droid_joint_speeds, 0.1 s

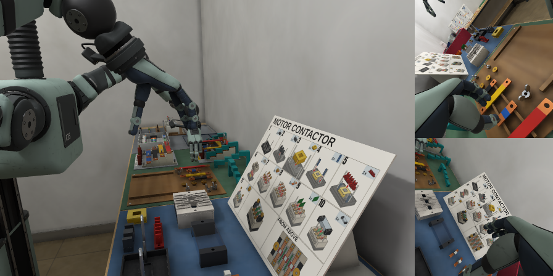R joints 170 74 59 130 84 -23 -49, 368 -294 304, 0 0 -100, 95 30 0, 81, tips 13 -10 103, 18 89 104, 3 90 105, -11 90 102. L joints 126 31 -6 88 -33 -46 -94, 481 273 65, 0 -4 -100, -3 100 -4, 25, tips 12 -21 105, 20 -58 106, 5 -58 105, -8 -34 55. Torso joints 743. Base. Camera 367 -780 394, 16 96 -23, 98 -17 -4

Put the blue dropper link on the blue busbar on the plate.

[0.01, 0.00, 0.01, 0.01, 0.01, -0.01, 0.01, 0.00, 0.000, 0.000, 0.000, 0.000, 0.000, 0.000, 0.000, 0.000, 0.000, 0.000, 0.000, 0.000, -0.20, 0.10, -0.01, 0.03, -0.06, 0.21, -0.11, 0.72, 0.000, 0.000, 0.000, 0.000, 0.000, 0.000, 0.000, 0.000, 0.000, 0.000, 0.000, 0.000, 0.000, 0.000, 0.000, 0.00]
